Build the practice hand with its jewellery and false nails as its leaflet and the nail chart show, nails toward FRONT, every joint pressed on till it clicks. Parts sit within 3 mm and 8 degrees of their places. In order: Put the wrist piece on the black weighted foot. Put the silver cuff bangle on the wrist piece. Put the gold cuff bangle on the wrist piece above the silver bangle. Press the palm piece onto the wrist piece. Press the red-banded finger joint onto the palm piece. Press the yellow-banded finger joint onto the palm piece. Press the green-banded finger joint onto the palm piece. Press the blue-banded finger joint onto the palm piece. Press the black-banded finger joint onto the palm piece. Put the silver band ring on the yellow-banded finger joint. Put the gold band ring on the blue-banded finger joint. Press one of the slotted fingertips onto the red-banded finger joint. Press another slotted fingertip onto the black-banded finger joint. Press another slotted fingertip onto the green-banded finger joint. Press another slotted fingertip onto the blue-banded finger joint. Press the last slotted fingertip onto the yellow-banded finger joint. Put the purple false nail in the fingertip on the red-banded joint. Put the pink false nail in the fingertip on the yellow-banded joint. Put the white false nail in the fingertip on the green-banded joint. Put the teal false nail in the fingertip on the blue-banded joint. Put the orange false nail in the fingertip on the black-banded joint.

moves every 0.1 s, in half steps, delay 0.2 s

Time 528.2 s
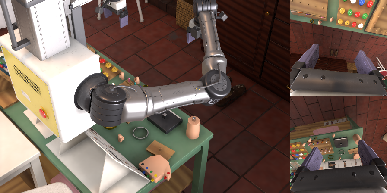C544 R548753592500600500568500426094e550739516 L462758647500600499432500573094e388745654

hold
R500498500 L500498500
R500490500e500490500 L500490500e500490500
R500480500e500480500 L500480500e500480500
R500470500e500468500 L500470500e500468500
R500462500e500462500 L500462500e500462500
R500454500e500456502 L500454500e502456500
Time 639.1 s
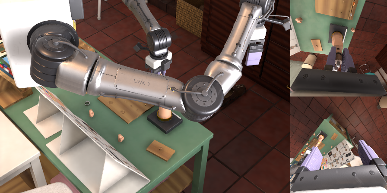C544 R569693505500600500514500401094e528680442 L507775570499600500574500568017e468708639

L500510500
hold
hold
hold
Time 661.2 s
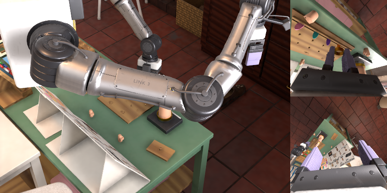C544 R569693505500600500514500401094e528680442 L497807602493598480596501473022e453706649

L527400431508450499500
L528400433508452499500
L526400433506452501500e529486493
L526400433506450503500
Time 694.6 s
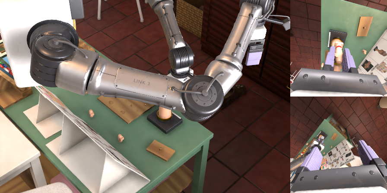C544 R570693505500600500514500401094e528680442 L525780551500600500428500431021e497695616

L494514503
L496510500
L496508500
hold
L498506500
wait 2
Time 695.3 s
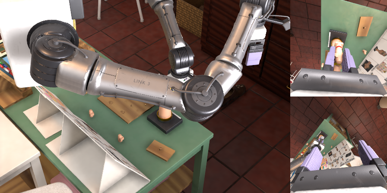C544 R569693505500600500514500401094e528680442 L525780551500600500428500431021e497695616

L498500500
hold
hold
hold
L500500500500500500514
L500500500500500500513
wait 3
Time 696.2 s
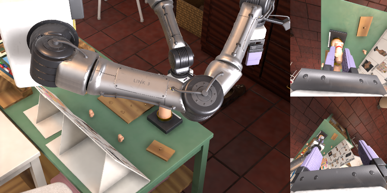C544 R569693505500600500514500401094e528679442 L525780551500600500428500431021e497695616

hold
hold
hold
L498476500
L496450500500498500508
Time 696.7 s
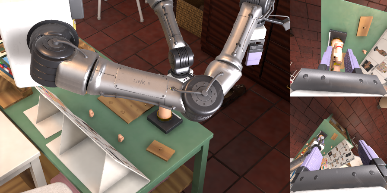C544 R569693505500600500514500401094e528680442 L525780551500600500428500431034e497695616

L488428499500488500500
L475424494500476500500
L457442490500462502500
L440474486500450502500
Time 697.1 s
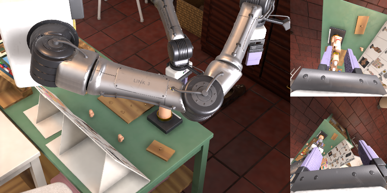C544 R569693505500600500514500401094e528680442 L522767550501600500434501425040e497688621

L428512483500440500500
L426540483500436500500
L424562483500434502500
L422576482500434500500
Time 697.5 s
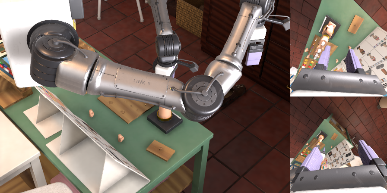C544 R569693505500600500514500401094e528680442 L508767547500600500470500405042e493694622

L420584480500432500500
L420586482500434500500
L424590483500434500500
L426592485500436500500
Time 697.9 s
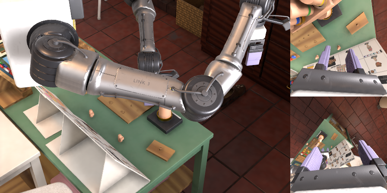C544 R569693505500600500514500401094e528680442 L492784543499600500518500402042e484712620

L430594485500438500500
L432594485500440500500
L436588484500446500500
L444578485500454498500
